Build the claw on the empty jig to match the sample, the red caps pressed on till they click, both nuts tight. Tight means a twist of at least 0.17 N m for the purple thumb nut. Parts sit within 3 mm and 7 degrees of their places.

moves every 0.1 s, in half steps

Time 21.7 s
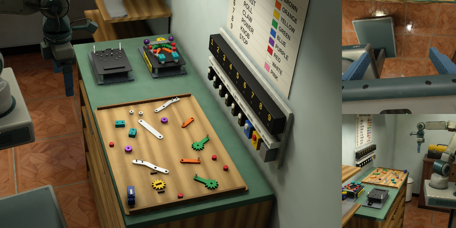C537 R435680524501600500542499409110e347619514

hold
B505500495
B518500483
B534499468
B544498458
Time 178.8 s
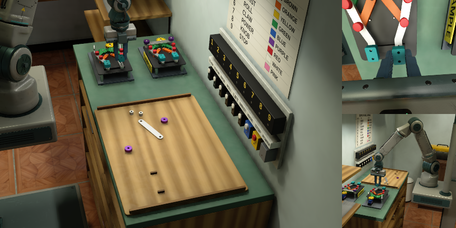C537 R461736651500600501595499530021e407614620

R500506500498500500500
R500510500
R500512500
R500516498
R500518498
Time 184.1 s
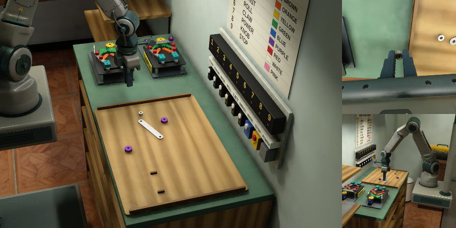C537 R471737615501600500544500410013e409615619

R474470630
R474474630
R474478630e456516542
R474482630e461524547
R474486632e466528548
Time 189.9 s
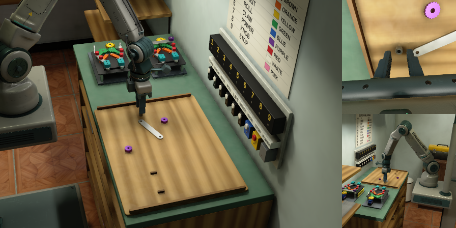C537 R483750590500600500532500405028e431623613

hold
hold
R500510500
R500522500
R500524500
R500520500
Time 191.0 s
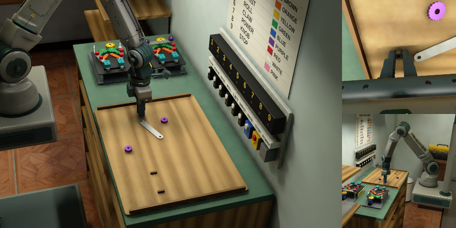C537 R483755590501600500531500405013e435625613

hold
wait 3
R500484502e489494506
R497468507e475486508
R483450529e449472513
R465440557e424462517
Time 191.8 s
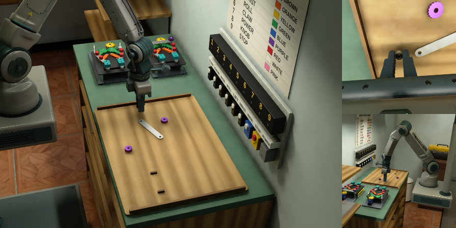C537 R482749592501600500531500405012e429622614

R448440586e406462522
R435450604500500502500e400466523
R432460615e402474521
R431466617e409480515
R429470618e415486514
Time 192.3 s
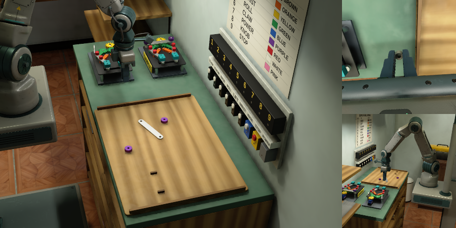C537 R466736619501600500531500405012e404614620

R429474618e421492515
R429478620e430498516
R429482620e434504519
R429484620e439508525
R429488618
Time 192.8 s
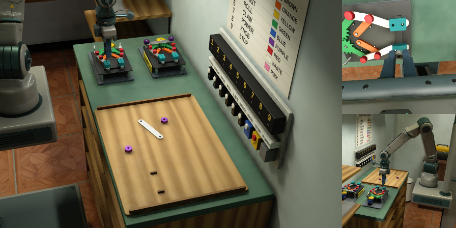C537 R448730651500600500531500405012e386614625

R432494613
R439502604
R449510584500500500500
R464516561e475526531
R481520534
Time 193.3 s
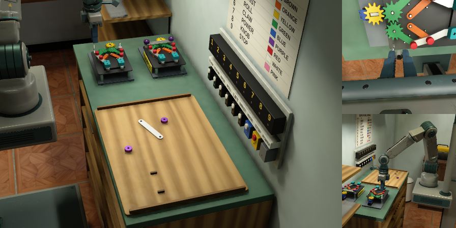C537 R433731675500600499531499405012e376620634

R494522511
R500514500
hold
hold
R502502500
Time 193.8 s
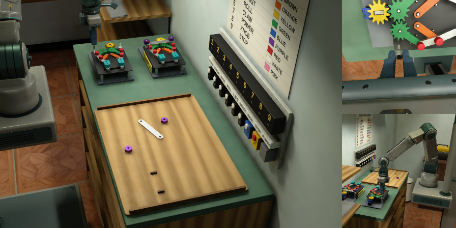C537 R433734677500600500531500405012e376621636

R500508500
R500510500
R500514500
R500524500
R500536500
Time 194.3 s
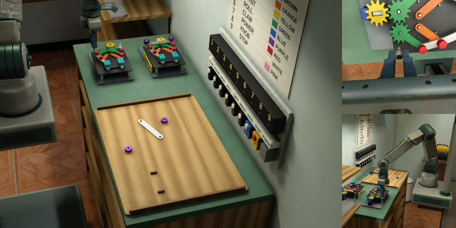C537 R433739677500600500531500405012e377623638

R500538500
R500530498
R500516500
hold
hold
R500500498
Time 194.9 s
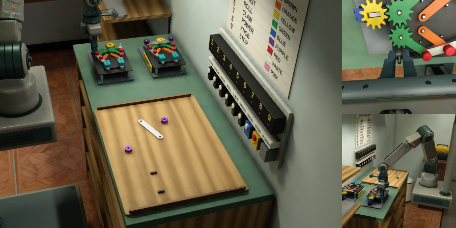C537 R433744677500600500531500405012e378626641

hold
R500500500500500500514
R500500500500500500505
hold
hold
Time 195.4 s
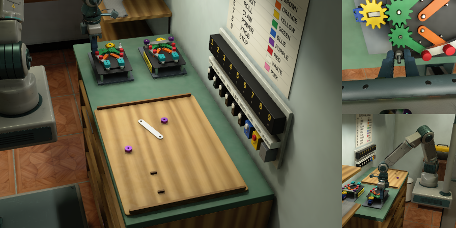C537 R433744677500600500531500405017e378626641

R500496500
R500484500
R500468500
R502456498e487482482
R505454493500502500500e488482478
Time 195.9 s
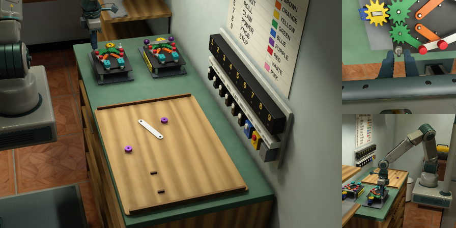C537 R433737677500600500531500405017e377623638

R514464475500508500500
R528476451500516500500
R545484421500526500500
R558488399500532500505
R564494388500536500500e534480476
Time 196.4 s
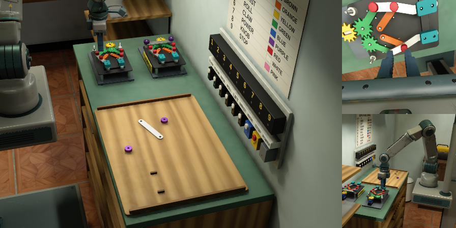C537 R443732658500600500511500401023e381617630

R565500383500538500507e538488483
R566504385498538500500e544492486
R565504383498536500504e551496487
R567506383500536500500e555500491
R565508383500538500504
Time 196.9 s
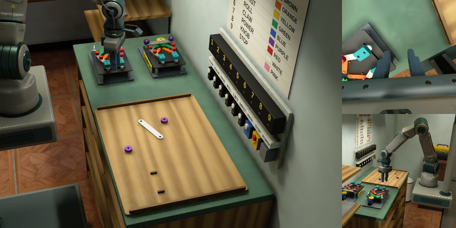C537 R460733627500600500477500403035e393615626

R566512385500538500500
R568512385500538498500
R568514385498538498500e581522498
R566516385498536500500e587528497
R566520385500536500500e594534490
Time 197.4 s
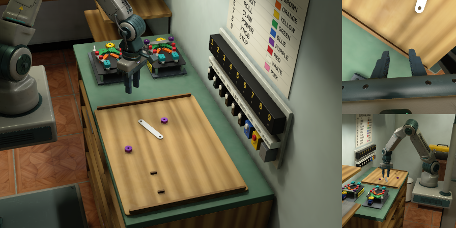C537 R477737597500600500446500416035e414619624

R566524385500536500504e596538482
R563528392500536498500e596542478
R556534403500532498497e591544474
R544536424500524500500
R529538446500516500500
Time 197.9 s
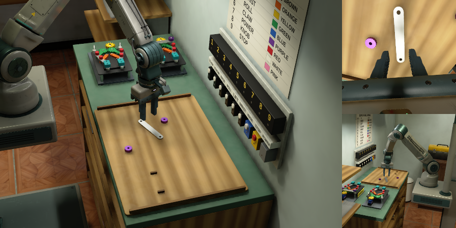C537 R491745572500600501425500434036e438630617

R516532475
R505524491
R500512500498500498500
hold
hold
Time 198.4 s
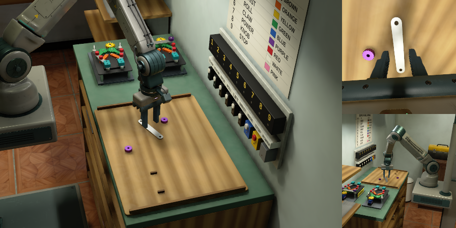C537 R492750570500600500424500435036e443634616

R500500500
R500504500
R500516500
R502526500
R502528500
R500522500
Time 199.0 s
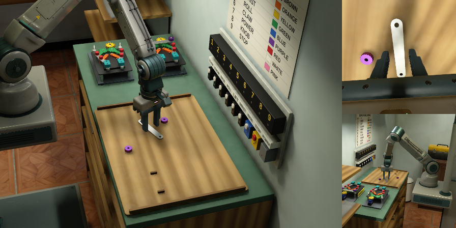C537 R492754570500600500424500435036e445636616

hold
hold
R500500500502500500473
hold
hold
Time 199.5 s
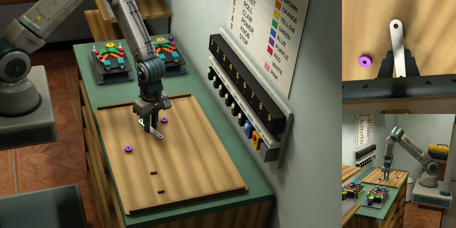C537 R492755570500600500424501435019e446636615

hold
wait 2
R498486500
R497470505
R488456526500492500500e461474519
R477448553500484500500
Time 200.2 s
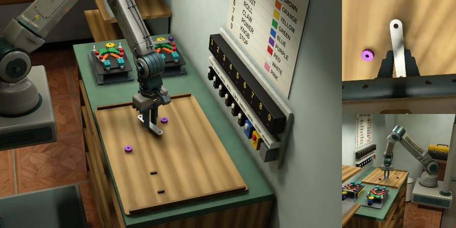C537 R491750572501600501425501434019e442633616

R464448583498474500500
R455452603500468500500
R449460614500466502500e404460533
R447468617500464502500e408468530
R447472619500464502500e413474523
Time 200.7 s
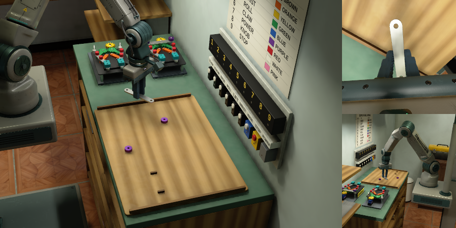C537 R480738598501600500446500416019e418622625

R447476619500464502500e418476516
R447478619500462500500e423482513
R448480621502462500500e429486510
R448482621502464500500e437492511
R448484621500464502500e443498512
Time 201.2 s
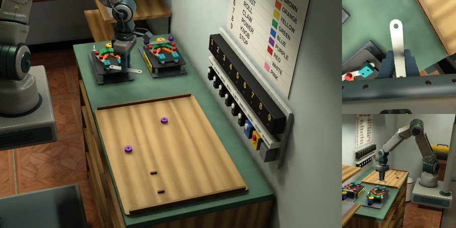C537 R467733630501600500477501403019e398618629

R448486621500462502500e450502515
R448488623502462500500e456506518
R448492621502462500500e461510521
R448496621500464500500e466516524
R452500612500466500500e472520527
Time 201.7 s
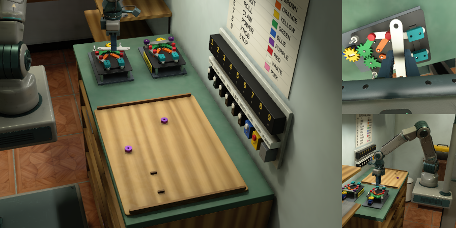C537 R453730662500600500511500401019e387620634

R458504600502470500500e478522528
R466510577502476502500
R475516555502484500500
R488520526502490500500
R497520509
